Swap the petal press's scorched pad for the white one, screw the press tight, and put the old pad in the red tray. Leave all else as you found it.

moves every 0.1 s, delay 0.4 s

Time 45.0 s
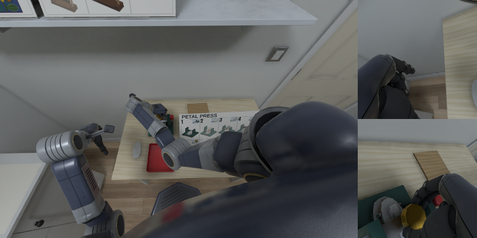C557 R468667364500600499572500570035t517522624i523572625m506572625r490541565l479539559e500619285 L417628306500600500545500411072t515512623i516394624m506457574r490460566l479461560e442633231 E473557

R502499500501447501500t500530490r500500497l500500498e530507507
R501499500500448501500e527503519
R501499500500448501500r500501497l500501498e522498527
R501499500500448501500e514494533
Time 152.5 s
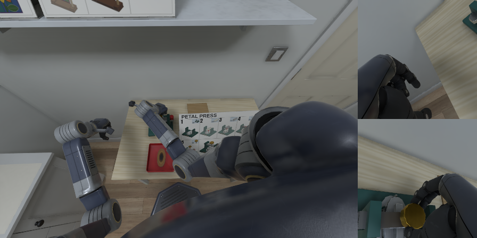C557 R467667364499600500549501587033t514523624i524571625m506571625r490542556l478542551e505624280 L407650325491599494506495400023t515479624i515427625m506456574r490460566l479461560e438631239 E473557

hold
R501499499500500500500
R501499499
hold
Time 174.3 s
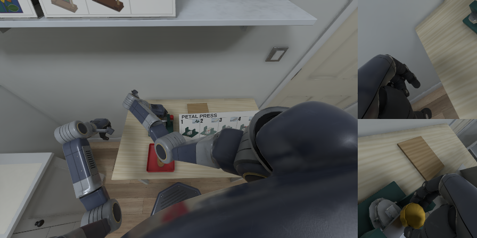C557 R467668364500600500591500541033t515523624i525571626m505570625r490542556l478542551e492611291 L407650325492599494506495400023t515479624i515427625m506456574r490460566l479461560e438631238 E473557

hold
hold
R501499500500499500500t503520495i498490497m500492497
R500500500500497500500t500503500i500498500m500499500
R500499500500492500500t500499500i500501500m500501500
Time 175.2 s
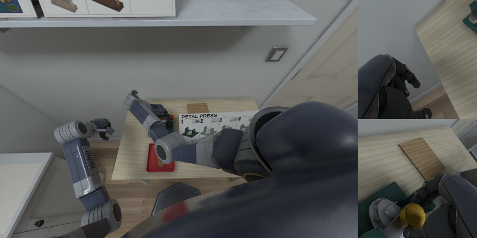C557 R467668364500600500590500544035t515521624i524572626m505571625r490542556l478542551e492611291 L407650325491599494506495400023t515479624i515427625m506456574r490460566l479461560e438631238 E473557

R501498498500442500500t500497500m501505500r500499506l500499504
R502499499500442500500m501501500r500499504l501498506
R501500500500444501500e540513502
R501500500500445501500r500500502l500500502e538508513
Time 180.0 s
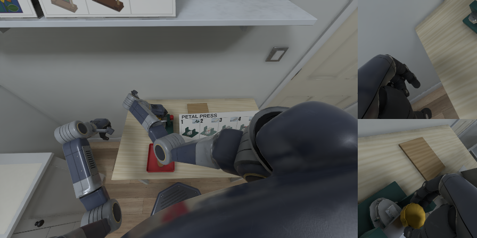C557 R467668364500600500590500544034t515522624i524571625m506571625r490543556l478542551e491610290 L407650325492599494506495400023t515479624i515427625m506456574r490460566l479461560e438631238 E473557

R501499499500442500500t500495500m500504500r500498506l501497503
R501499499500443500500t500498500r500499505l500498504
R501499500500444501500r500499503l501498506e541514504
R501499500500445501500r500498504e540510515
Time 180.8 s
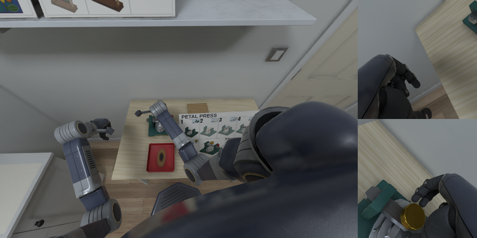C557 R467668364501600499469501595048t515515624i524578625m506578625r490541561l478539556e518630276 L407650325492599494506495400023t515479624i515427625m506456574r490460566l479461560e438631238 E473557

R502500500499443501500r500501501
R501499501499442501500
R501498501499442501500
R502498500499455500500
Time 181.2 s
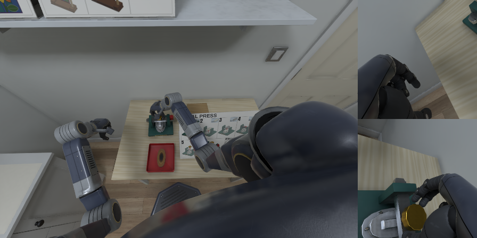C557 R467668364502600500410501544048t515515624i524578625m506578625r490539565l479539559e529630288 L407650325491599494506495400023t515479624i515427625m506456574r490460566l479461560e438631238 E473557

R503497499499478500500
R502498498i499500500
hold
hold
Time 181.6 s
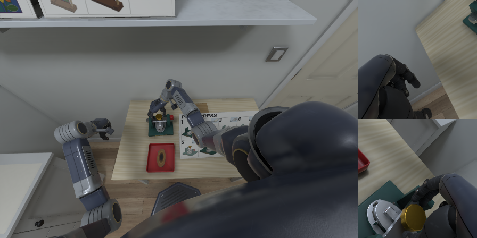C557 R467668364501600501408501461048t515515624i524578625m506578625r490540566l479539560e526619308 L407650325491599494506495400023t515479624i515427625m506456574r490460566l479461560e438631238 E473557

hold
R500500499500501500500t500504500i500496500m500496500
R500500499500502500500t500512500i500488500m500488500
R500499499500506500500t500512500i500488500
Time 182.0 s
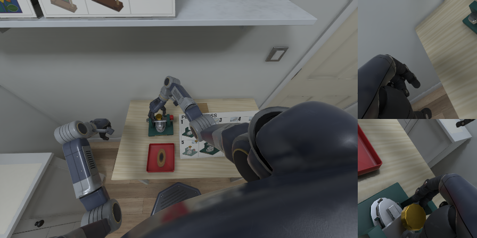C557 R467668364501600500413500451048t515515624i523578625m506578625r490540566l479539560e524615313 L407650325491599494506495400023t515479624i515427625m506456574r490460566l479461560e438631238 E473557

R501499499500513500500t500503500i500499500m500499500
R501500499501531500500t501514497i499496499m500497498r500500499l500500498
R501500499501549500500t503525493i499491497m499491496r500500497l501500497
R501500498500557500500t504530490i498486496m499487495
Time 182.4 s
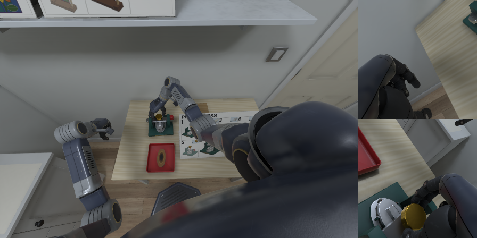C557 R467668364501600500411500454036t515520625i524572626m506572625r490540566l479539560e524615313 L407650325491599494506495400023t515479624i515427625m506456574r490460566l479461560e438631238 E473557

R500499498500557500500i498485496r500500497l501501497
R499499498500555500500t505530490i498482495m500483494r500500497e496513459
R499499499500553500500l500500498e486508463
R499499499501551500500m500484495r500500497l500500498e480503470
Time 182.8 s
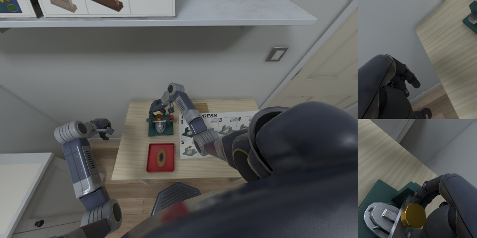C557 R467668364501600500400501507034t514523624i524572626m506572625r490540564l479539558e528624301 L407650325491599494506495400023t515479624i515427625m506456574r490460566l479461560e438631238 E473557

R499499499501551499500e474499476
R500499499501552499500r500501497l500501498e465493482
R499500499500553500500
R499500499500554500500
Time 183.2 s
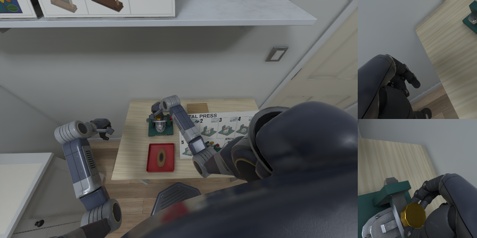C557 R467668364500600499437501577033t515523624i524571625m506571625r491540561l479540555e527631283 L407650325491599494506495400023t515479624i515427625m506456574r490460566l479461560e438631238 E473557

R500500499500557499500r499501499l500501498
R500500499500558499500
R500500499500557499500
R500500500499553499500t504531489m500486495r500501499
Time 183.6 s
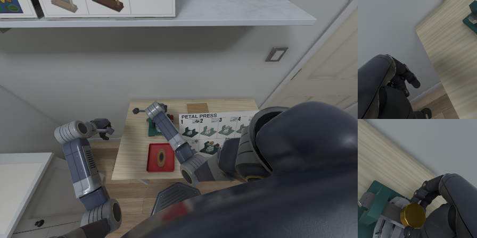C557 R467668364499600499510501600033t515523624i524571625m506571625r491541558l479540553e515629275 L407650325491599494506495400023t515479624i515427625m506456574r490460566l479461560e438631238 E473557

R500499500499534499500
hold
R501499499500502500500
hold
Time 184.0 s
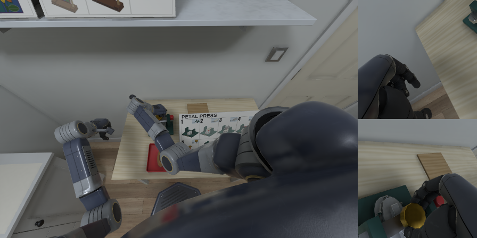C557 R467668364499600500581501558033t515523624i524571625m506570625r490541557l478541551e497617284 L407650325491599494506495400023t515479624i515427625m506456574r490460566l479461560e438631239 E473557

hold
R501499499500499500500t504526493i498487497m500489497
R501499499500497500500t502510498i499495499m500496499
R501499499500492500500t500499500i500501500m500501500
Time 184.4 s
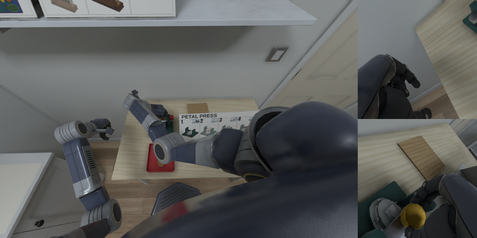C557 R467668364499600500591500540033t514523624i524571625m505570625r490542556l478541551e491610290 L407650325491599494506495400023t515479624i515427625m506456574r490460566l479461560e438631238 E473557

R501499500500484500500t499498500i500502500m500502500e506510487
R500500500499467500500t499497500i500503500m500503500
R501500499499452500500t499497500i500504500m500504500
R502500498500445500500t500493500i500505500m500507500r500498503l501498502
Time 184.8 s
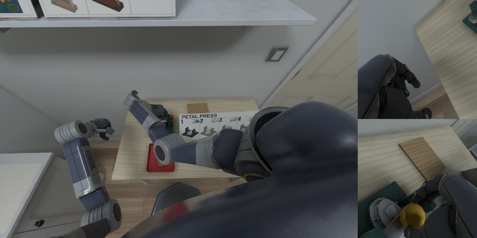C557 R467668364500600500590500544034t515522624i524571625m505571625r490542556l478541551e491611290 L407650325492599494506495400023t515479624i515427625m506456574r490460566l479461560e438631238 E473557

R501499499501444501500t501495500m501505500r500498506l500498505
R501499499501445501500t501498500i499502500m501502500r500500505l500499504
R501499500500446500500r500500503l500499503e538515501
R500499500500447500500r500500502l500500502e537511513
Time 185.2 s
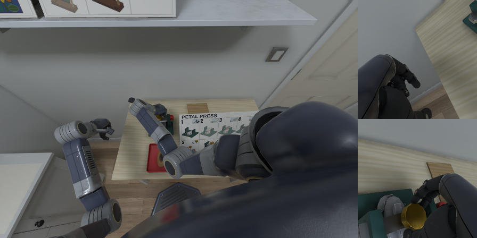C557 R467668364500600499553501585042t514518624i524575625m505575625r490542556l478541551e500620280 L407651325492599494506495400023t515479624i515427625m506456574r490460566l479461560e439631238 E473557

R501500500500448501500r500500502e532506520
R501501499499448501500r500500502l501500502e526500526
R501500499499447501500r500500502l501500502e519495533
R502500499499446501500r500500502
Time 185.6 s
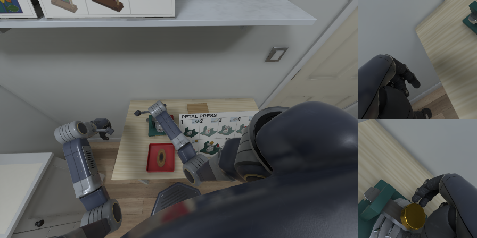C557 R467668364501600499474501597048t515515624i524578625m506578625r490541562l478539556e517629276 L407650325492599494506495400023t515479624i515427625m506456574r490460566l479461560e438631238 E473557

R502500500499445501500r500500502l500500502
R501500500499444501500
R501499500499444501500
R502498500499458501500
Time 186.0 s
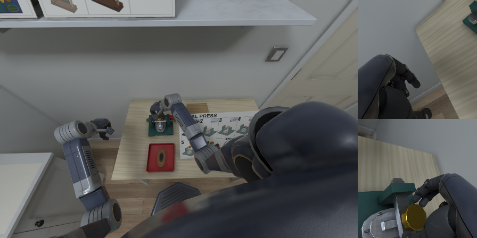C557 R467668364501600500413501549048t515515624i523578625m506578625r490540564l479539558e528630286 L407650325491599494506495400023t515479624i515427625m506456574r490460566l479461560e438631238 E473557

R502497500499481500500
hold
R502499498500500500500
hold
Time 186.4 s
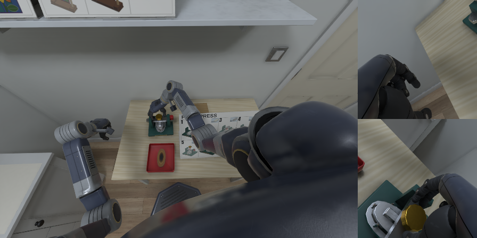C557 R467668364500600500405500470048t515515624i523578625m506578625r490541566l479539560e526621305 L407650325491599494506495400023t515479624i515427625m506456574r490460566l479461560e438631238 E473557

Rt500501500i500499500m500499500
Rt500509500i500491500m500491500
R500500499500501500500t500512500i500488500m500488500
R500499499500505500500t500508500i500492500m500492500
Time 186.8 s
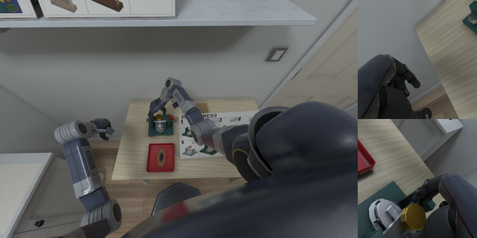C557 R467668364500600500408500461048t515515624i523578625m506578625r490541566l479539560e524618310 L407650325491599494506495400023t515479624i515427625m506456574r490460566l479461560e438631238 E473557

R501499499500509500500t501508498i500497499m500497498r500500499l500500499
R501500499500522500500t502521494i499493497m500493496r500500497l500500497
R501500499500541500500t504532489i498487496m499487494l501500497
R500499498500552500500t504530490r500500497
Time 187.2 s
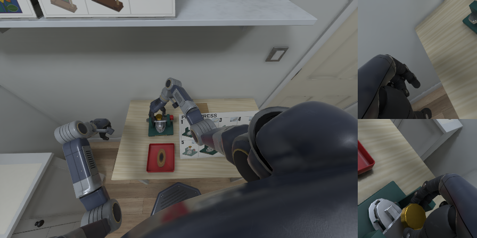C557 R467668364500600500407500463036t515520625i524571626m506571626r490541566l479539560e525618310 L407650325491599494506495400023t515479624i515427625m506456574r490460566l479461560e438631238 E473557

R500499498501554500500t504530490i498484496m499485495r500500497l501501497
R499499499501553500500e500513462
R499499499500553500500r500500497e489508465
R500499500500552500500r500500497l500500498e480503470
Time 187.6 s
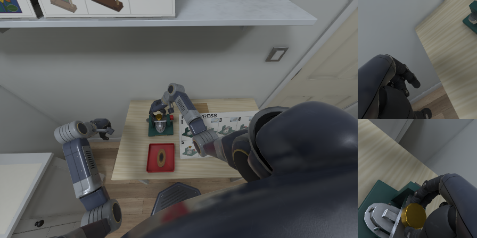C557 R467668364501600499400501507034t514523624i524571625m506572625r490540563l479539557e527624300 L407650325491599494506495400023t515479624i515427625m506456574r490460566l479461560e438631238 E473557

R500499500500550499500e475499478
R500499499500549499500r500501497l500500498
R500500499500550499500
R500499499500549499500
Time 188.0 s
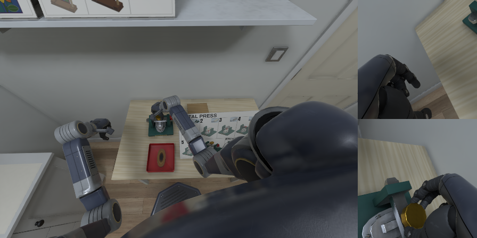C557 R467668364500600499436501577033t514523624i525571625m505571625r490541560l479540554e527631283 L407650325491599494506495400023t515479624i515427625m506456574r490460566l479461560e438631238 E473557

R500499499501537499500i497484496r499501499l500501499
R501499499501523500500
R502499499500516500500
R502499499499514500500t508530490m500485495r500501499l500501499
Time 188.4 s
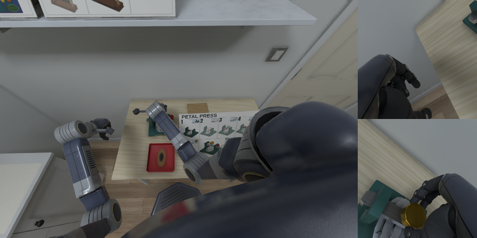C557 R467668364500600499505501600033t515523624i525571625m505571625r491541557l479540552e518629277 L407650325491599494506495400023t515479624i515427625m506456574r490460566l479461560e438631238 E473557

R501499499499514500500
R501499499500515500500t510530490e484491505
R501499499500515500500
R501499499499514500500
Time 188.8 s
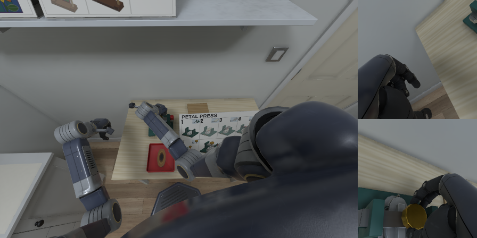C557 R467668364499600500539500592033t511523624i524570625m506572625r490542556l478541551e510626279 L407650325491599494506495400023t515479624i515427625m506456574r490460566l479461560e438631238 E473557

R502499499499514500500t512530490
R502499498500514500500
R502499498500515500500t514530490
R501499498500515500500
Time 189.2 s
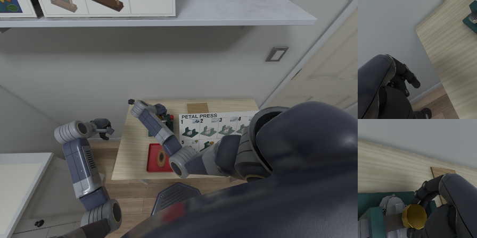C557 R467668364499600500557500582033t510523624i524570625m507572625r490543556l478542551e505623281 L407650325491599494506495400023t515479624i515427625m506456574r490460566l479461560e438631238 E473557

R501499499500510500500t516530490
Rt518530490i496485496
hold
Rt519531490
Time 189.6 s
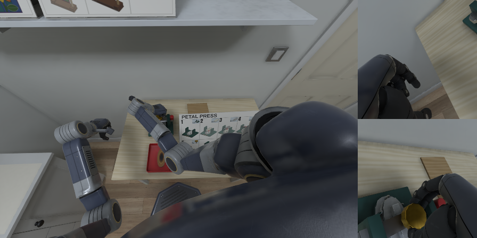C557 R467668364499600500572500569032t508524623i525570625m507572625r490543556l478542551e500620284 L407650325491599494506495400023t515479624i515427625m506456574r490460566l479461560e438631238 E473557

Rt520531489i496484495
hold
R500499499t512518496i497491498m499492497
R499499500500502500500t500502500i500499500m499500500
Rt498499500i501501500m500502500
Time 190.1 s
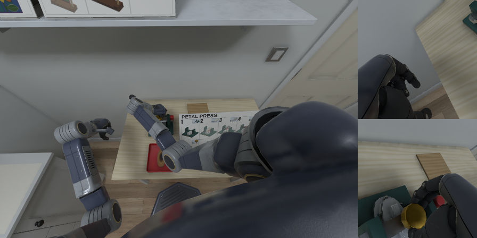C557 R467668364500600500576500566032t508524623i525570625m507571625r490543556l478542551e498618285 L407650325491599494506495400023t515479624i515427625m506456574r490460566l479461560e438631238 E473557

Rt499498500i501502500m501503500
R500495499t500497500i500503500m501504500
R501484499500499500500t502492500i500506500m500507500r500499502l500499501
R501474499500497500500t504488500i499510500m500512500r500499504l500498503
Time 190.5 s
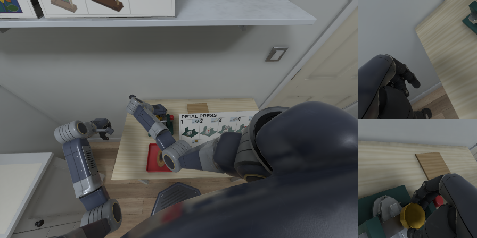C557 R467668364500600500576500565034t509522624i525571625m506571625r490543556l478542551e498618286 L407650325491599494506495400023t515479624i515427625m506456574r490460566l479461560e438631238 E473557

R501467499500495500500t505491500m500507500l501498506
R501463499500494500500t505495500i498505500r500499506l500500504
R501462499500494500500l501500502
R501466499500496500500r500500504l500500502
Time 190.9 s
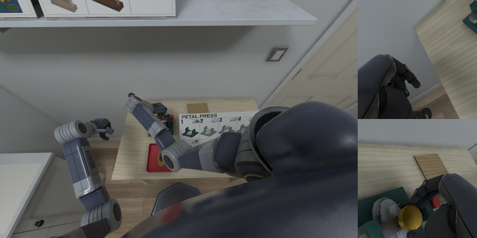C557 R467664364500600500576500565045t509517624i526576625m506578625r490542557l478541551e498618286 L407650325491599494506495400023t515479624i515427625m506456574r490460566l479461560e438631238 E473557

R501473500500498500500r500500502
R500482500r500500502
R501492499l500500502
Rr500500502
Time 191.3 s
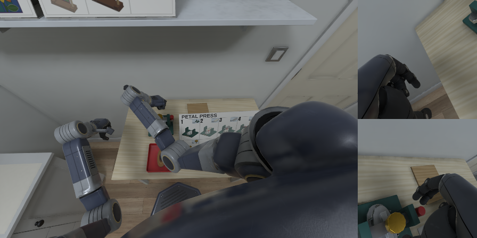C557 R467648364500600500570500571058t514510624i524583625m507583625r490541563l478540556e497617285 L407650325491599494506495400023t515479624i515427625m506456574r490460566l479461560e438631238 E473557

hold
Rl501500501
hold
Rl501499501
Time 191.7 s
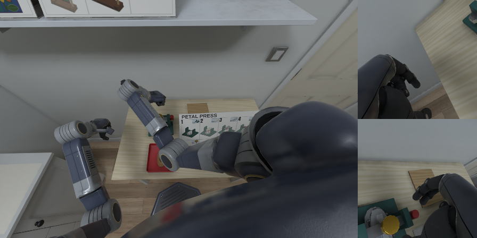C557 R467642364500600500569500572058t514510624i524583625m507583625r490541565l478540558e496616286 L407650325492599494506495400023t515479624i515427625m506456574r490460566l479461560e438631238 E473557

Rr500499500
hold
hold
hold
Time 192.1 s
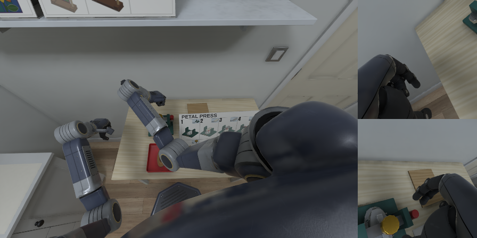C557 R467642364500600500569500572058t514510624i524583625m507583625r490541566l479540559e496616286 L407650325491599494506495400023t515479624i515427625m506456574r490460566l479461560e438631238 E473557

hold
hold
hold
hold
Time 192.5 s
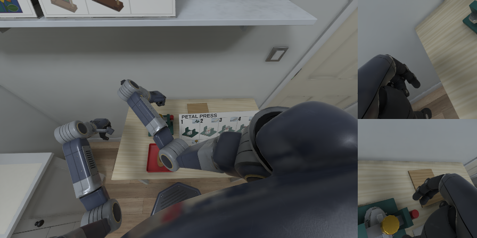C557 R467642364500600500569500572058t514510624i524583625m507583625r490540567l479539560e496616286 L407650325491599494506495400023t515479624i515427625m506456574r490460566l479461560e438631238 E473557

done
